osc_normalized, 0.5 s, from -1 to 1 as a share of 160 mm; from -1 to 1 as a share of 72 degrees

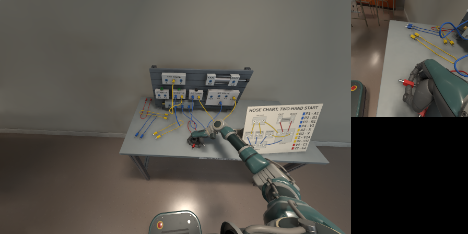R 487 -156 756, -37 25 -90, 55 83 0, 2, tips 18 34 105, 19 58 107, 6 45 63, -10 41 57, -22 41 51. Base. Head -5 48. Camera 131 -11 1451, 67 -6 -74, -9 -100 0

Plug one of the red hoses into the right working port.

[-0.044, 0.004, 0.130, 0.000, 0.000, 0.000, 1.00, -0.009, -0.025, 0.014, -0.001, 0.020, 0.013, 0.000, 0.000, 0.000, 0.001, 0.013, -0.008, -0.003, 0.009, -0.007, 0.000, 0.000, 0.000, 0.000, 0.000]
